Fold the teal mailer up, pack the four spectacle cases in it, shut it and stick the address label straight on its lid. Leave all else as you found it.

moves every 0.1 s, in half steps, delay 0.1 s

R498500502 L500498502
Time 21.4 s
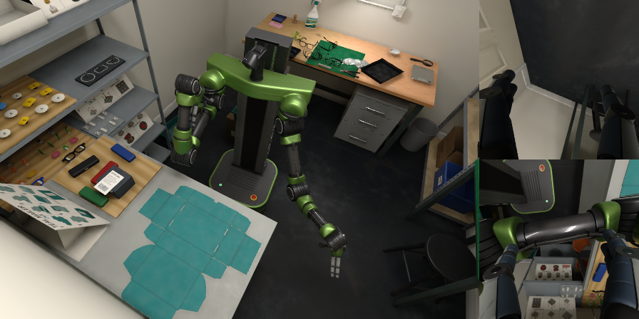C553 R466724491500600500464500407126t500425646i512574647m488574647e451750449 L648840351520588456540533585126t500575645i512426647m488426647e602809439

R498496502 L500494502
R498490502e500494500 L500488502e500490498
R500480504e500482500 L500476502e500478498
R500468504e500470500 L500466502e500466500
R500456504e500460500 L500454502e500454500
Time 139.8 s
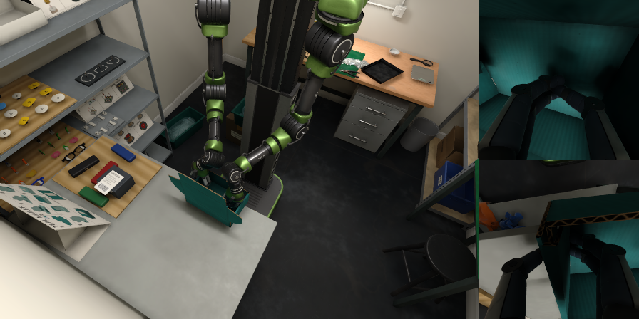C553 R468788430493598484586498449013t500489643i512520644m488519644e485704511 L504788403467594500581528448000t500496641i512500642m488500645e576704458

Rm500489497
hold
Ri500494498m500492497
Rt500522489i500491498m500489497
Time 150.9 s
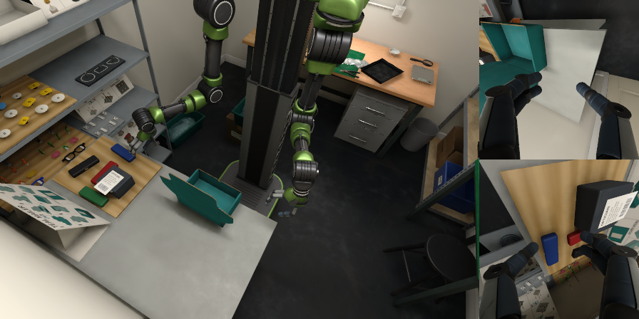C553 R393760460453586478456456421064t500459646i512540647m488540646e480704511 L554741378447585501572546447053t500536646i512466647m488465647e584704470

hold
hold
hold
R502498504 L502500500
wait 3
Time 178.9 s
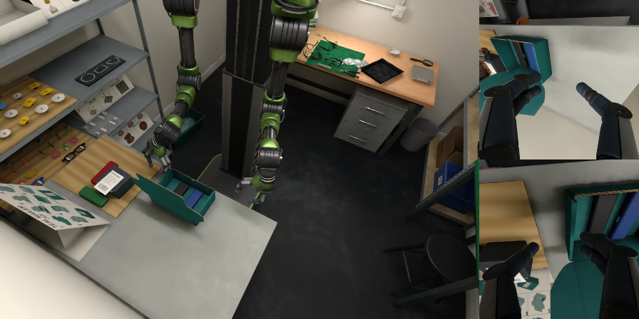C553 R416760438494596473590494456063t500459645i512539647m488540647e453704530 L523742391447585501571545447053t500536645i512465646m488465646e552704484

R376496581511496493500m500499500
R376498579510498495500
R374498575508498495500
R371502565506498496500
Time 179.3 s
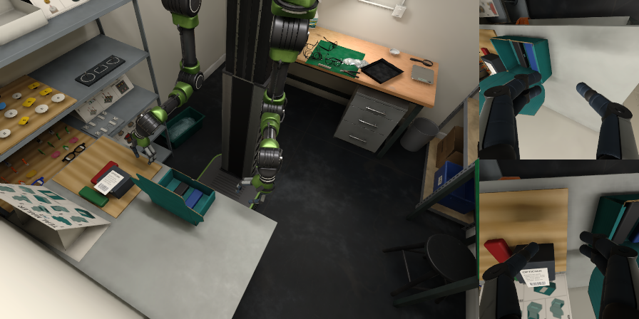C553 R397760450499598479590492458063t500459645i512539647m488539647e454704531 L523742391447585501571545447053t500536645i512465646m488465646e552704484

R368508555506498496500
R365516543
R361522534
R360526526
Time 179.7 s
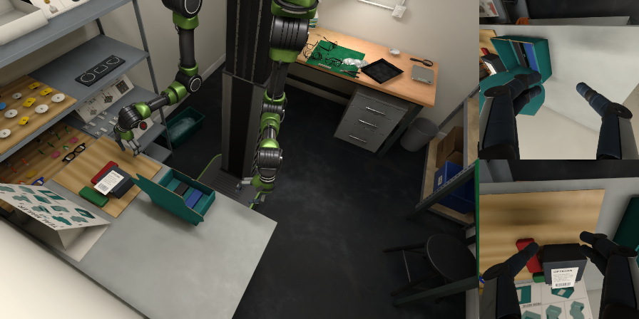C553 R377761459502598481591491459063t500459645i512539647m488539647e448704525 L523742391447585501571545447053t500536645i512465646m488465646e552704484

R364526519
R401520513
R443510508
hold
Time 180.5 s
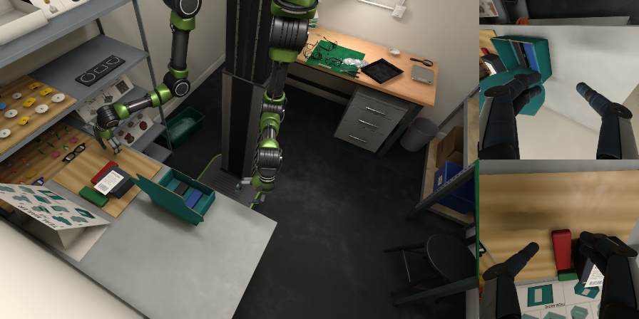C553 R356765462501598482591491459063t500459645i512539647m488539647e439702519 L523742391447585501571545447053t500536645i512465646m488465646e552704484

hold
R502500500
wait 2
R500534478492498497500t500503500i500498500m500498500
R495568456484498495500t500506500i500495500m500495500
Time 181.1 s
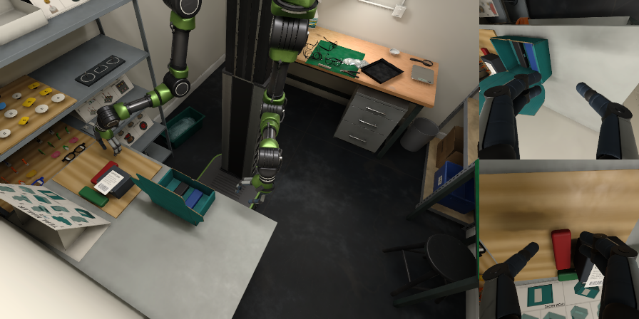C553 R356766462501598482591491459063t500459645i512539647m488539647e438702519 L523742391447585501571545447053t500536645i512465646m488465646e552704484

R492586447482498493500t500502500i500498500m500498500
R491582455486498495500t500499500i500501500m500501500
R494568470i500502500
R497556482
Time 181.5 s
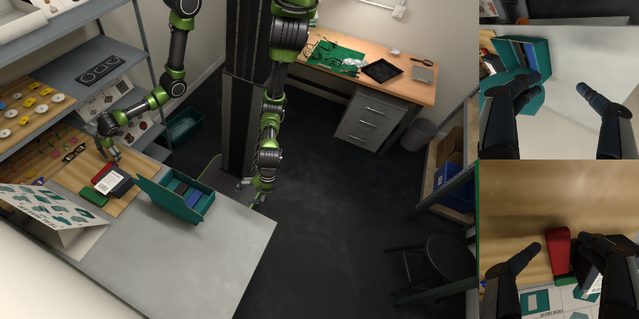C553 R354780454505596474591485461059t500462645i512538647m488538647e433701514 L523742391447585501572545447053t500536645i512465646m488465646e552704484

R499536490
hold
hold
hold
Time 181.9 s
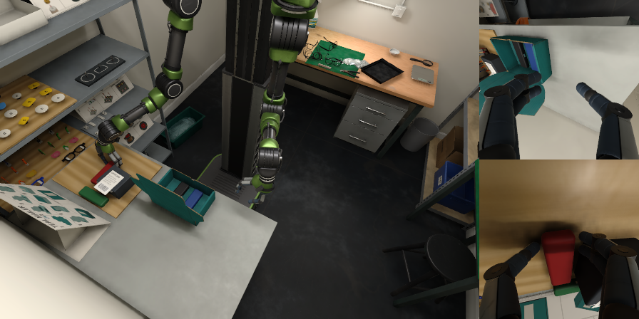C553 R354784453505596473591485461060t500461645i512538647m488538647e431700513 L523742391447585501571545447053t500536645i512465646m488465646e552704484

hold
Rt500504501i500496500m500496500
Rt500505501i500495500m500495500
Rt500505500i500495500
Rt500505500i500495500m500495500
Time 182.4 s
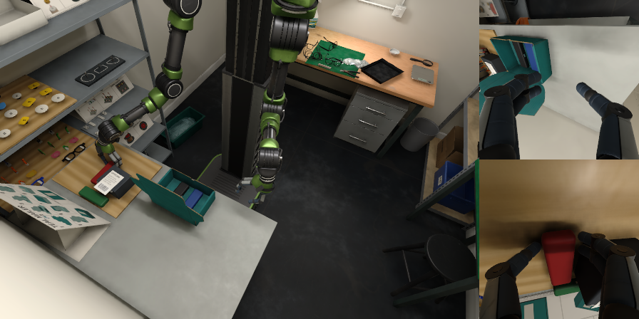C553 R354784453505596473591485461054t500464646i512535647m488536647e431700512 L523742391447585501571545447053t500536645i512465646m488465646e552704484

Rt500505500i500495500m500495500
Rt500505500i500495500m500495500
R500496502t500499500i500500499m500495500
R499478508t500505499i500496499m500496499
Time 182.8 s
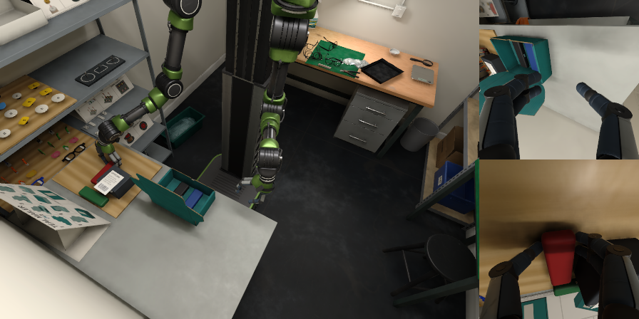C553 R354784453505596473591485461048t500466646i512532646m488531647e431700512 L523742391447585501571545447053t500536645i512465646m488465646e552704484

R499454516t500516496i500488498m500489498
R504422530t500526491i500481495m500482495
R511398545t500528490i500479495m500479494
R516384557i500478494m500478493
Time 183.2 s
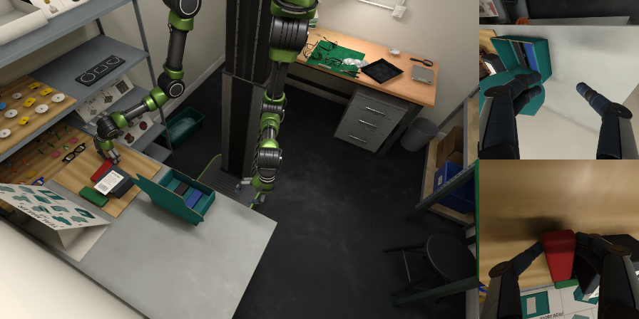C553 R354773457504596473591485461044t500470645i512531646m488531647e435701516 L523742391447585501572545447053t500536645i512465646m488465646e552704484

R518382559
R515412545
Rm500478494
hold
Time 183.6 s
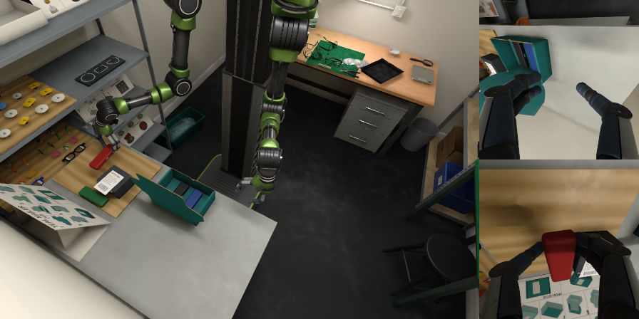C553 R357760464504596473591485461044t500470645i512531646m488531647e441703522 L524742391447585501571545447053t500536645i512465646m488465646e552704484

R502492504
hold
hold
R546488501498502500500
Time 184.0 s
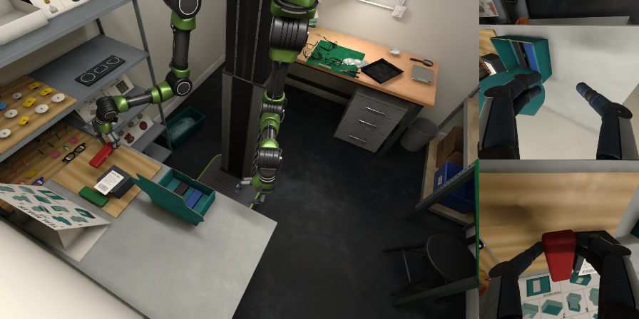C553 R357759464505596473591485461044t500470645i512531646m488531647e441703522 L523742391447585501572545447053t500536645i512465646m488465646e552704484

R590480500
R629474497500504500500
R643472494
R647476486500504500500
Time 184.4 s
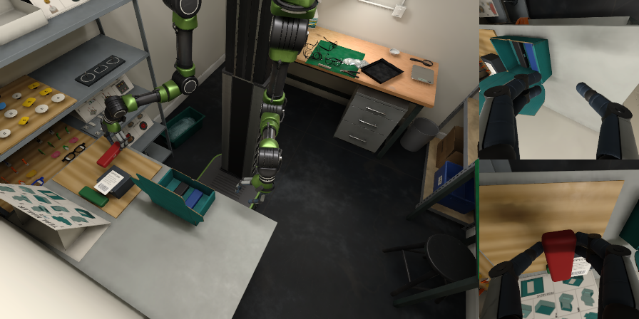C553 R375756463504596473590485459044t500470645i512531646m488531647e451704528 L523742391447585501572545447053t500536645i512465646m488465646e552704484

R646482480
R644492472498504498500
R643498464
R643504456498504498500
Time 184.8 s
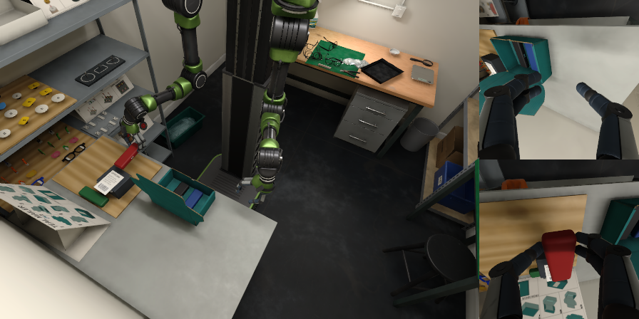C553 R398754458503596473589485457044t500470645i512531646m488531647e458704537 L523742391447585501572545447053t500536645i512465646m488465646e552704484

R642506450
R638508444
R635510435498502498500
R631512427
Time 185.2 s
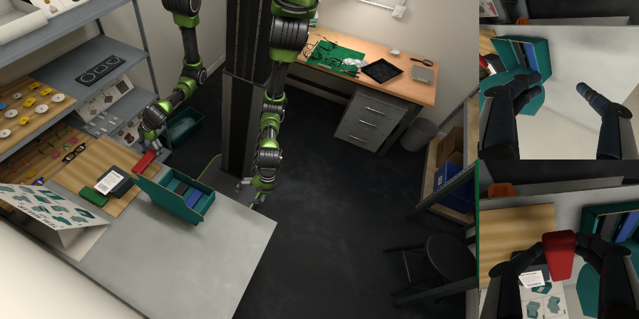C553 R416755450503596473589485456044t500470645i512531646m488531647e456704540 L523742391447585501572545447053t500536645i512465646m488465646e552704484

R628514421
R626514417500500498500
R624516415
R616522416
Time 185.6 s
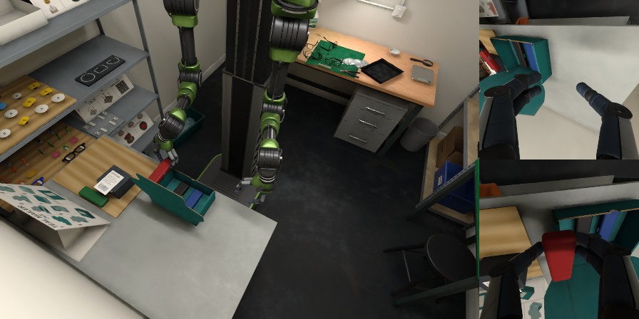C553 R436758437503596473588485456044t500470645i512531646m488531647e453704531 L523742391447585501572545447053t500536645i512465646m488465646e552704484

R604532423
R572556441
R541576463
R517586481
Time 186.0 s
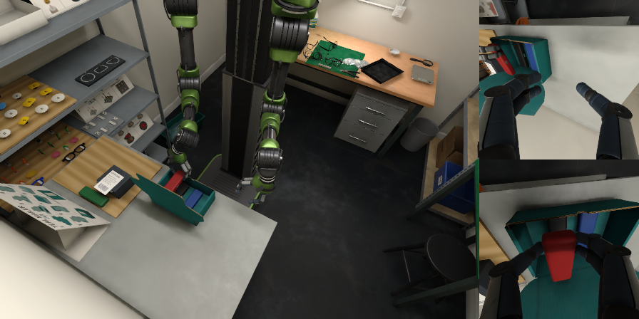C553 R449766426503596473588485456044t500470645i512531646m488531647e454704519 L524742391447585501571545447053t500536645i512465646m488465646e552704484

R504582494
R502566500
R500550502
R500530502
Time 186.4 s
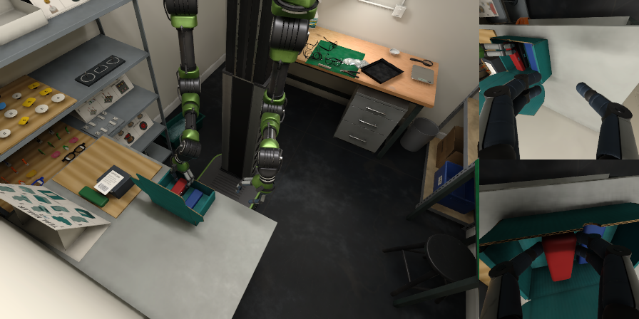C553 R449777425503596473588484456044t500470645i512531646m488531647e455703517 L524742391447585501571545447053t500536645i512465646m488465646e552704484

Rt500520494i500483496m500483495
Rt500507499i500494499m500494499
Rt500499500i500501500m500501500
Rt500498500i500502500m500502500
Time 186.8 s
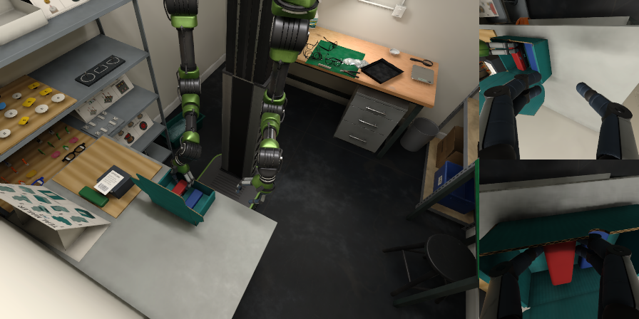C553 R449779425503596473588484456046t500468645i512532647m488532647e455703516 L524742391447585501571545447053t500536645i512465646m488465646e552704484

Rt500497500i500503500m500503500
Rt500497500i500504500m500504500
Rt500492500i500507500m500507500
Ri500505500
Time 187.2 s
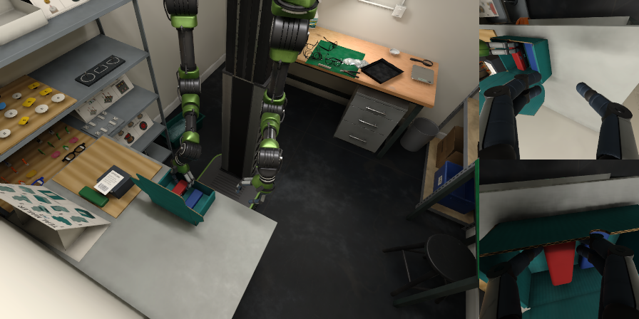C553 R449779425504596473588484456055t500464645i512536647m488536647e455703516 L524742391447585501571545447053t500536645i512465646m488465646e552704484

Rm500504500
hold
Ri500501500
hold
hold
Rt500500501
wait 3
R498496504
R498488504
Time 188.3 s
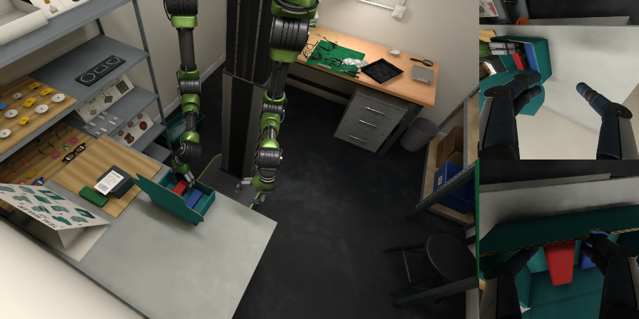C553 R449779425504596473588484456064t500459646i512540646m488540647e455703516 L524742391447585501571545447053t500536645i512465646m488465646e552704484

R498464504
R500436504
R502406506
R499396510i500499500m500499500
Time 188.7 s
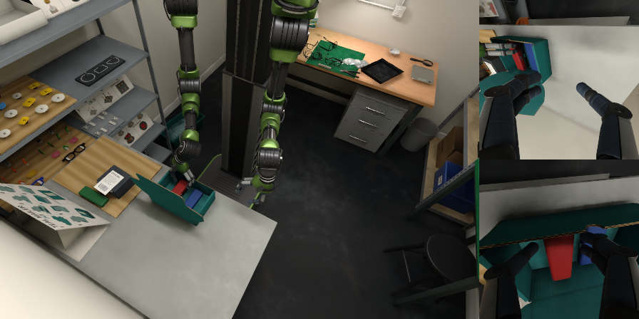C553 R449773425504596473588484456064t500459646i512540646m488540647e454703518 L524742391447585501571545447053t500536645i512465646m488465646e552704484

R485418515498506500500t500504499i500497500m500497500
R462450521494514500500t500500499i500499500m500499500
R428476529488528497500t500501500
R397486537480542497500t500499500
